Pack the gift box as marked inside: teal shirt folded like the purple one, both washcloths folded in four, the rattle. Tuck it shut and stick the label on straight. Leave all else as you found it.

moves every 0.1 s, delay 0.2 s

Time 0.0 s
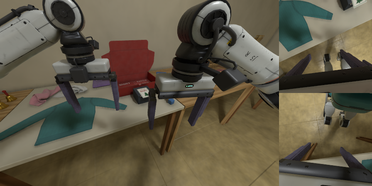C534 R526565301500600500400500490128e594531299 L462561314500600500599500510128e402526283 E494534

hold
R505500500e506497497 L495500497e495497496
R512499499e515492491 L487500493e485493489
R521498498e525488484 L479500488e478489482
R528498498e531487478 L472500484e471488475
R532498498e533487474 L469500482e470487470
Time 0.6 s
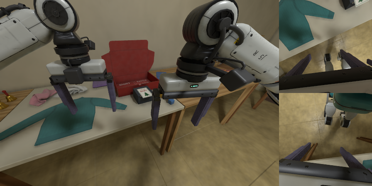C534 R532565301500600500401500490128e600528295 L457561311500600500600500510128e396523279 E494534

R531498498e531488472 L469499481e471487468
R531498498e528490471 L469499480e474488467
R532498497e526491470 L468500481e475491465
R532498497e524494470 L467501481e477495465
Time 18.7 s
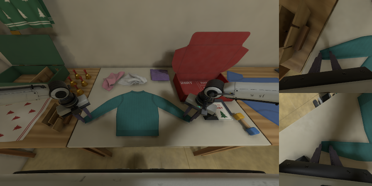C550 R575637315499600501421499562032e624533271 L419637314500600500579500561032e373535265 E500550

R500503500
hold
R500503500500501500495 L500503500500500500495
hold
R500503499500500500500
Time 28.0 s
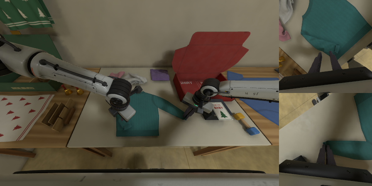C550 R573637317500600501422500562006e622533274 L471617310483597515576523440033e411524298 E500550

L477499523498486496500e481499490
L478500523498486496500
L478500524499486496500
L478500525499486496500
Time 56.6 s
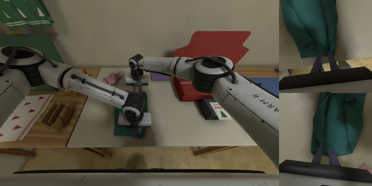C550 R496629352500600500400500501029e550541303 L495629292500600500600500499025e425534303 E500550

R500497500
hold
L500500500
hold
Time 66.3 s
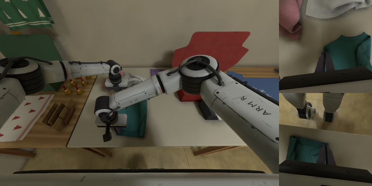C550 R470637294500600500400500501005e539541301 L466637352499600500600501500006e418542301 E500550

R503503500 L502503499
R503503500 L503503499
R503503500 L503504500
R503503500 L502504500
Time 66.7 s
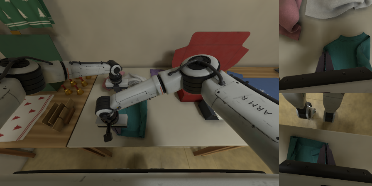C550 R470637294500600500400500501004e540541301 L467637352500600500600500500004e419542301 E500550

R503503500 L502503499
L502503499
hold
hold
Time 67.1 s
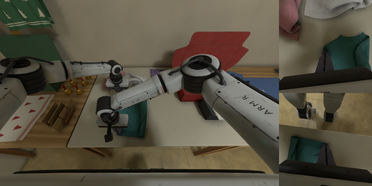C550 R471637294500600500400500501004e540541302 L468637352500600500600500500004e419542301 E500550

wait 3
R502501500500499501500 L502501499500501501500
R503498500 L503497499500501502500
R503495500499500502500 L505493500499501503500
R502493500499500503500 L506490500499500503500
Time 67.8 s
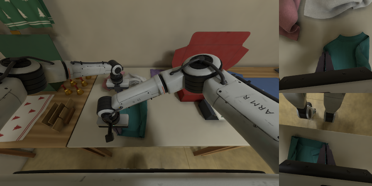C550 R472636294499600500400499501004e541540302 L468636351498600500600502499003e420542301 E500550

R503492500500499504500 L506489500500500503500
R503493500500500504500 L506489500500500504500
R504493499500500504500 L508490500500500504500
R505494499500500504500 L509492500500500504500
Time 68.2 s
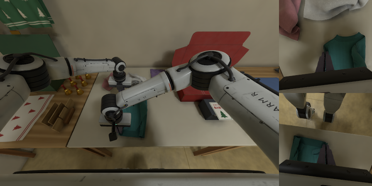C550 R473633294493600500400493500004e547538303 L471632351493600500600507499003e424539302 E500550

R505495500500500504500 L510493500500500504500
R505496500500500504500 L511494500500500505500
R506498500500500504500 L512497500500500505500
R506500500499500505500 L512500500500501505500
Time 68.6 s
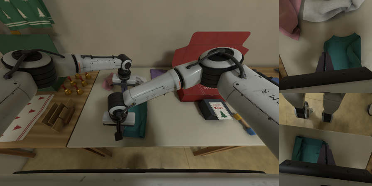C550 R475631293487599500401487500004e553537304 L476629351487599499599513499003e431538303 E500550

R506501500499500505500 L511503500501501504500
R505502499500500505500 L510504500501500504500
R505503499500500504500 L509506500500500504500
R505505499500500504500 L509507500500500505500
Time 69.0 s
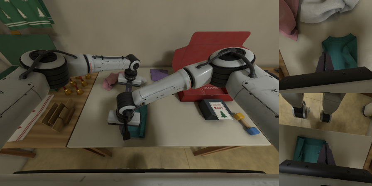C550 R477631293480598500402480500004e560538304 L480629351480598500598520499003e440539304 E500550

R505506500500500504500 L508508500500500505500
R503505500500500504500 L507508500500500504500
R502504500500500503500 L504507500
R501503500500500502500 L502505500501500502500
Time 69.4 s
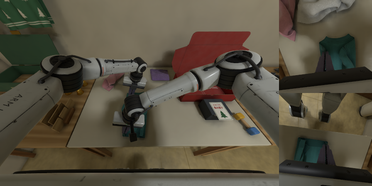C550 R479633293474597500403474500004e565540304 L484633351474596499596526499003e449543303 E500550

hold
hold
hold
hold
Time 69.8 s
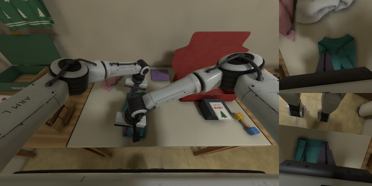C550 R480634293473596500404473500004e567540304 L484634351472596500596528499003e451544303 E500550

R500500500500500500514 L500501500500500500515
R500500500500500500509 L500501500500500500509
hold
hold
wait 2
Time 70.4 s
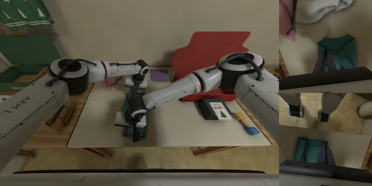C550 R480634293473596500404473500018e567540304 L484634351472596500596528499015e451544303 E500550

hold
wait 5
R502500500500500497503 L503500500499500496503
R504499500500500494507 L506499501499500493507
R506498500501500491500 L507499502500500490500e485495503
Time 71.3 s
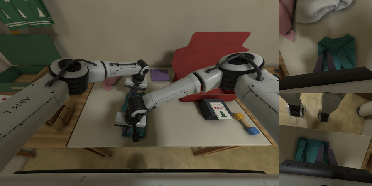C550 R480634293473596500404473501013e566540304 L485634351473596500596527499012e450544303 E500550

R508498500501500489500 L510498502501500489508
R510499501500500490500 L511499501500500490500
R510500500500500492503 L513499501500500492500
R511500500500500493500 L514500500500499493500
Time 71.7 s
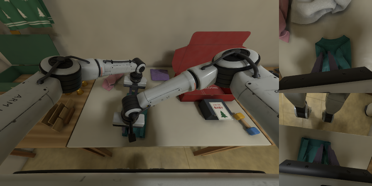C550 R483633293487599501401487500020e560537304 L489633352487599500599513499020e444542304 E500550

R512500500500500494500 L513500499500500494503
R510500500500500495500 L509500500500500495500
R509500500500500496500 L506500500500500496500
R507498500 L503498499500500497500
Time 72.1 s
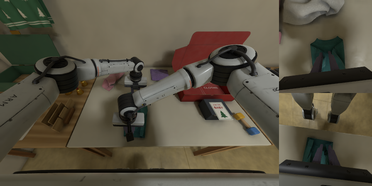C550 R488633293496600501400496500023e558535304 L494633352497600500600503499023e442543304 E500550

R506495500500500499505 L503495498
R504492500 L503492499
R504490500500500500503 L502491499500500500505
R503490500 L501490499
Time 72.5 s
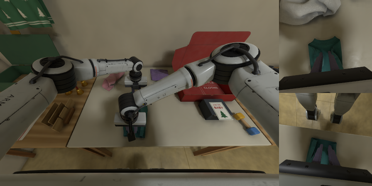C550 R491631293499600501400499500023e559534304 L496632351500600500600500499023e441542304 E500550

R502490500 L500490499
R501491500 L500492499499500500497
R501494500 L500495499
R500497500 L500497500
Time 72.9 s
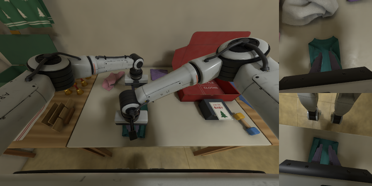C550 R492627293499600501400499500026e561531304 L496628351500600500600500499028e440540304 E500550

R500499500 L500499500
hold
hold
hold
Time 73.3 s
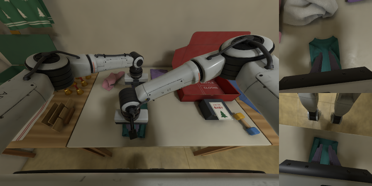C550 R492626293499600501400499500026e561530304 L496627351500600499600500499026e440540304 E500550

hold
R508494501 L494496498
R518488502500500500504 L487492495501500501504e484487500
R528483505 L480488493
R534481508e536484494 L476486491
R534483512e536486492 L475487492
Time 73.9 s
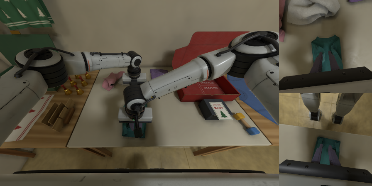C550 R499621295499600501400499500030e569527303 L491623349500600501600500499027e434536304 E500550

R532487515499500499500e533490491 L477489492
R532492516e530495490 L478494490
R531496518e530495489 L479497491
R529499520500501500503 L479499492
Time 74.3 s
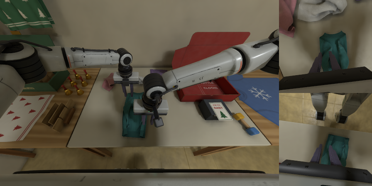C550 R514615301499600500400499500030e585522299 L481619345500600501600500499030e422532302 E500550

R528499523 L480499493500499500503
R527500525500500499500 L481500493
R527501526 L481501492
R526501528500500499497 L482501492
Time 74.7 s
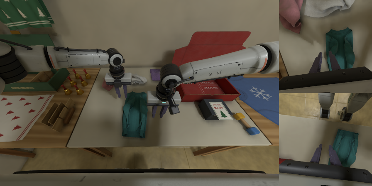C550 R526615311499600500400499501031e596522295 L472618342500600501600500500030e412530299 E500550

R525501531 L483502493499500501495
R522501531 L485502494
R519501529 L488503494
R514500524 L491502495500501500505
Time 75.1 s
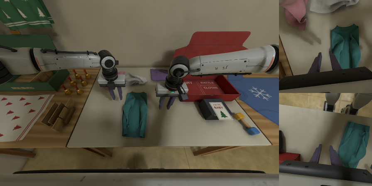C550 R537615323500600500400500501029e601524292 L464619339499600501600501500033e406530296 E500550

R510499518 L493502497
R505499510
R501500503
hold
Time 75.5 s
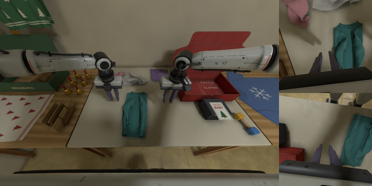C550 R542615331500600499400500501028e601525292 L461620337499600501600501499028e403531295 E500550

hold
hold
hold
L500502498500500500497
L501504495500499500491
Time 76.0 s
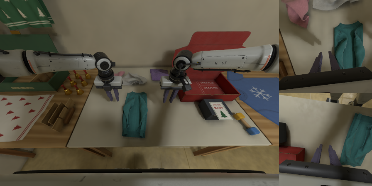C550 R541615331500600500400500501028e601525292 L461620337499600501600501499028e403531295 E500550

L502506493
L503508492500500500485
L503509492e500500500
L504509492500500499496
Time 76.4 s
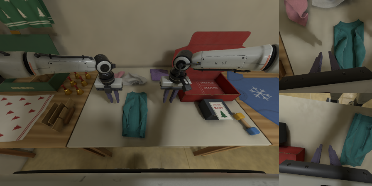C550 R541615331500600500400500501028e601525292 L462622334499600500600501500013e403532295 E500550

L505510493
L504512494499500500500
L505513496
L506513497
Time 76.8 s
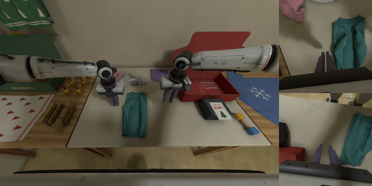C550 R541615331500600500400500501028e601525292 L464627331500600500600500500007e404533295 E500550

L506512496
L506510496500500500503
L508506498500500500503
L510503499500500500503
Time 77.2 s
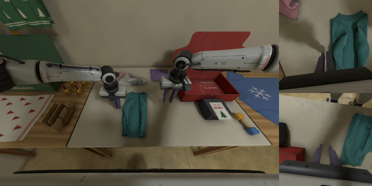C550 R541615331500600500400500501028e601525292 L467632330499600500600501500007e406536296 E500550

L513501499
L514500500501500500497
L513499500
L512498500
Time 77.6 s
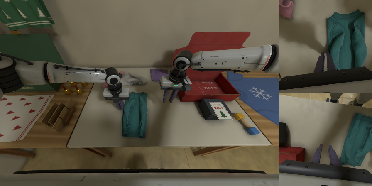C550 R541615331500600500400500501028e601525292 L472633329499600500600501500010e410537298 E500550

L512496500e510496504
L512495500e510494504
Re499496500 L513496500
L513497500
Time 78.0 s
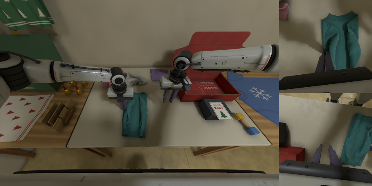C550 R541615331500600500400500501028e601525292 L477632329499600500600501500004e414536300 E500550

L513497500
L513499500
L514500500
L514500500
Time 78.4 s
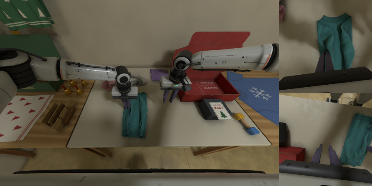C550 R541615331500600500400500501028e601524292 L483631329499600500600501500004e419536301 E500550

L513500500
L512501500
L511502500
L510502500
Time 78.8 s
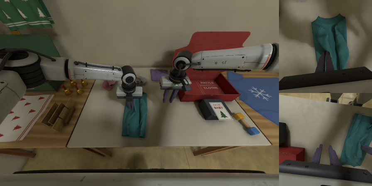C550 R541615331500600500400500501028e601524292 L489631329499600500600501500004e424537302 E500550

L508501500
L505501501
hold
hold
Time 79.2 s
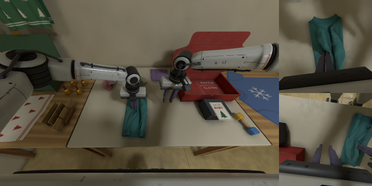C550 R541615331500600500400500501028e601524292 L492632330499600500600501500004e427538303 E500550

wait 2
L505503499499500499500
L508504498
L503492499
L496477502500501500505
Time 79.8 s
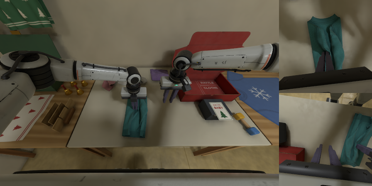C550 R541615331500600500400500501028e601524292 L494633329500600499600500500004e428539303 E500550

L493475504500504500500
L492481504500507500507
L489486505500511500500e491489498
L487489506500514500505
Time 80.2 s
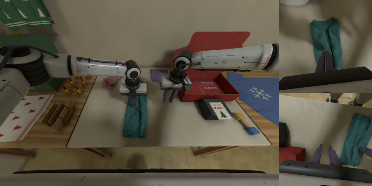C550 R541615331500600500400500501028e601524292 L492624330500600500600500494010e425535303 E500550

L485492506500515500500
L482492508500515500503
L479492510500515500500
L478493512500515500503
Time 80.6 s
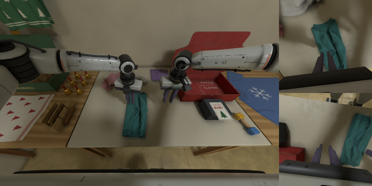C550 R541615331500600500400500501028e601524292 L485619333500600500596500472018e419532301 E500550

L476494512500515500500
L473495513500515500503
L470496513500515501500
L469498514500515501503e486497494
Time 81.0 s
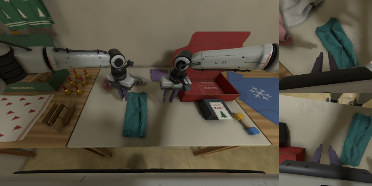C550 R541615331500600500400500501028e601524292 L474616338501600500587499451024e412531299 E500550

L469499514500514500500e485497493
L470499513500512500500
L476498511501509500500
L484499508501507500500
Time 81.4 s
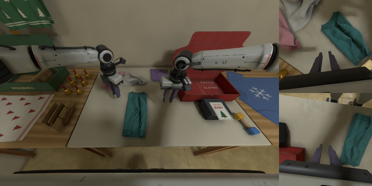C550 R541615331500600500400500501028e601524292 L461615344501600499575499434027e406531296 E500550

L492500505
L498500502500501501504
L500500500
hold
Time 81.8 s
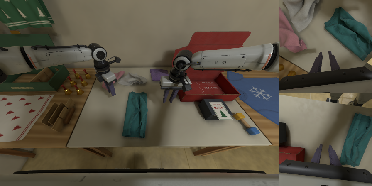C550 R541615331500600500400500501028e601524292 L456615347501600500570500429027e404531295 E500550

hold
L500500500500500500497
hold
hold
R494500499
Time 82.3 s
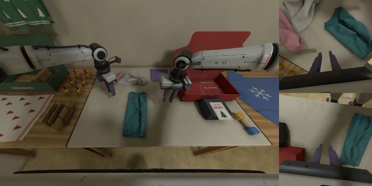C550 R541615331500600500400500501028e601524292 L456615347500600500570500429031e404531295 E500550

R487500499500500500505
R480501498
R476503497500500500503
R475504497
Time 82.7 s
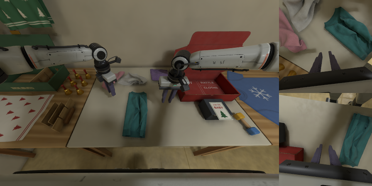C550 R538615331500600500400500501028e597524294 L456615347500600500570500429028e404531295 E500550

R476504498
R477504498
R479506497
R480507497
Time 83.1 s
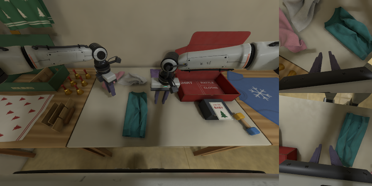C550 R527617330500600500400500501033e589526298 L456615347500600500570500429028e404531295 E500550

R481508497500500501503
R481510498
R482513498
R484515498
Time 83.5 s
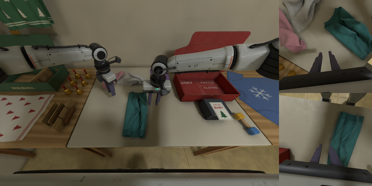C550 R518620329500600500400500501031e582528301 L456615347500600500570500429028e404531295 E500550

R486518497500499500497
R492518498
R498517500501500500500
R500514500e496504501
